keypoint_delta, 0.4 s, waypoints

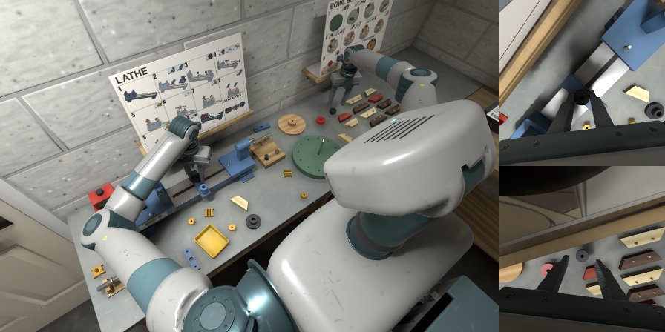R 441 856 989, -1 100 -1, 99 1 16, 59. L -188 825 528, -1 100 0, 100 1 -8, 33. Base. Camera 926, 1 82 58, 100 -1 0

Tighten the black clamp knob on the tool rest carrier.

R499499500 L500500499494499502504499501 B500500500
